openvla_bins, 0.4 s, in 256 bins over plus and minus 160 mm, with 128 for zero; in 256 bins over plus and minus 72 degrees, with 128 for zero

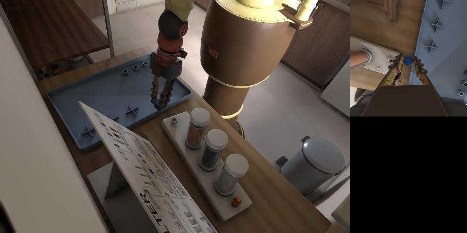R -59 -56 829, -19 72 67, -77 -53 35, 28. Base. Camera 720, 8 -63 -77

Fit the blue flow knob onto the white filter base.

191 153 116 131 113 109 37 128 128 128
